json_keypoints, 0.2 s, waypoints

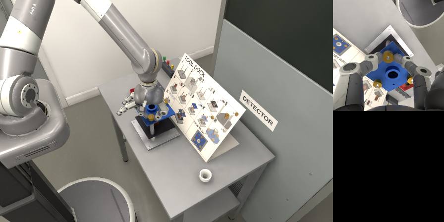R 469 -30 1002, 0 0 -100, -73 69 0, 22, tips 0 -24 176, 30 126 155, 0 21 178, -30 126 155. Base. Camera 211 -651 1792, 31 58 -75, 88 -48 -1
{"arm": {"points": [468.9, -29.4, 1122.1, 484.0, -44.1, 1002.1, 453.5, -15.3, 1002.1], "thumb": [0.0, -24.3, 175.7], "index": [30.3, 125.9, 155.3], "middle": [0.0, 21.0, 177.8], "ring": [-30.3, 125.8, 155.3]}, "base": [0.0, 0.0, 0.000]}

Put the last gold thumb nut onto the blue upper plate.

{"arm": {"points": [468.2, -29.8, 1122.1, 482.3, -43.4, 1002.2, 453.7, -16.6, 1002.1], "index": [30.3, 125.1, 156.2], "middle": [0.0, 20.5, 177.8], "ring": [-30.3, 125.3, 156.1]}, "base": [-0.1, 0.0, 0.000]}
